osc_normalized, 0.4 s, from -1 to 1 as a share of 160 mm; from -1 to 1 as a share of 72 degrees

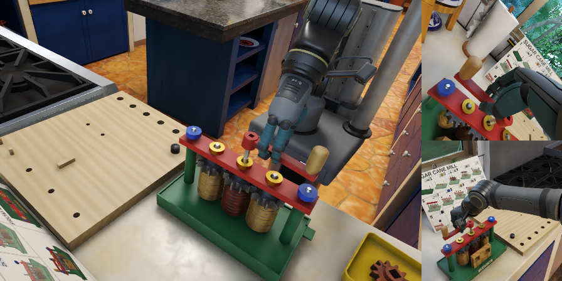R 511 141 203, 3 4 -100, 100 9 4, 10, tips 14 27 104, 18 49 105, 3 49 105. Base. Camera 846 267 471, -63 -48 -61, -67 74 11

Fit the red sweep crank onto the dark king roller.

[0.001, 0.000, -0.033, 0.000, 0.000, 0.000, 1.00, 0.000, 0.000, 0.000, 0.000, 0.000, 0.000, 0.000, 0.000, 0.000, 0.000, 0.000, 0.000]
